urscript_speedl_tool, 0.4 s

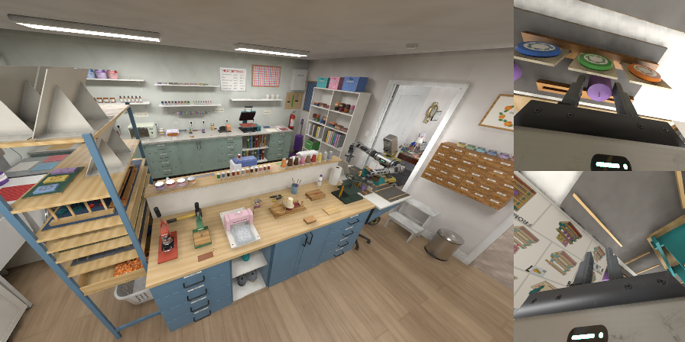R 1348 1024 2180, -7 96 -25, 99 4 -11, 24. L 1374 1158 1737, -13 99 -5, 40 0 -92, 51. Base. Camera 1199, 2 49 87, 100 -5 0

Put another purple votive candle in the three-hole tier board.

speedl(in_tool([0.000, 0.000, 0.000, 0.00, 0.00, 0.00]), a=5) # right
rq_move(200) # right
speedl(in_tool([0.000, -0.001, 0.000, -0.02, 0.01, 0.00]), a=5) # left
rq_move(255) # left
set_base([0.000, 0.000, 0.000])
